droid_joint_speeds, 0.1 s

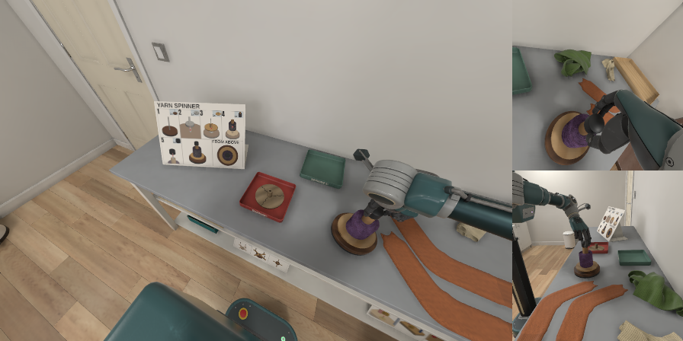R joints 98 47 -108 121 58 -98 128, 499 -183 176, 3 2 -100, 60 -80 0, 38, tips 15 19 124, 24 72 125, 7 73 125, -10 43 56, -22 41 51. Torso joints 694. Base. Camera 125 31 634, 60 29 -75, 43 -90 0

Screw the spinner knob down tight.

[0.13, 0.72, -0.18, 0.35, -0.57, 1.33, -1.89, 0.53, 0.007, 0.013, 0.000, 0.000, 0.000, 0.000, 0.000, 0.000, 0.000, 0.000, -0.012, 0.042, -0.011, 0.018, 0.011, 0.000, 0.000, 0.000, 0.00]
